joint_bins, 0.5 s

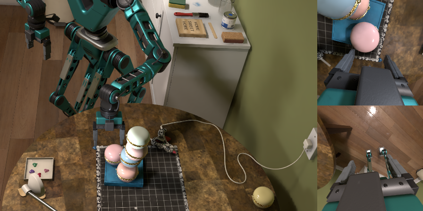R joints 103 6 -99 90 -77 83 -98, 407 50 188, 0 0 -100, 0 -100 0, 94. L joints 46 64 -42 74 60 -84 48, 492 536 72, 15 18 -97, 71 -71 -2, 88. Torso joints 154. Camera 1372 1267 1368, -62 -38 -68, -62 78 13

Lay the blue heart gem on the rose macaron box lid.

128 128 128 128 128 128 128 255 155 85 118 78 127 94 116 97 128
